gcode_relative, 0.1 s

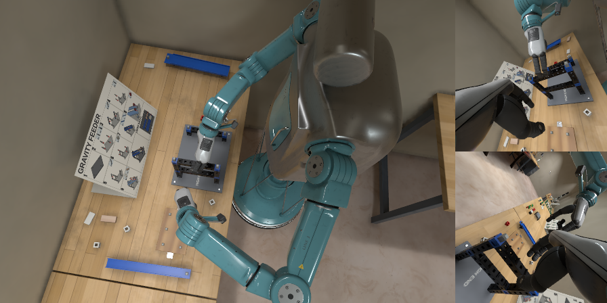R 387 124 236, 32 3 -95, 7 100 6, 44, tips 15 18 124, 21 77 126, 4 77 125. L 399 295 274, 0 0 -100, -50 87 0, 22, tips 15 -21 124, 16 -73 125, 6 -43 74. Base. Camera 301 484 1282, -2 -36 -93, -100 -8 5

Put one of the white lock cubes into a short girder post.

T1 G91 G1 X-0.5 Y-11.0 Z6.4 A0.0 B1.0 C-1.0 S51.5
T1 M100 (thumb) 0.0 -3.6 0.0
T1 M100 (index) 0.0 3.9 0.0
T1 M100 (middle) 0.0 2.9 0.0
T2 G91 G1 X0.0 Y0.0 Z0.0 A0.0 B0.0 C0.0 S21.6
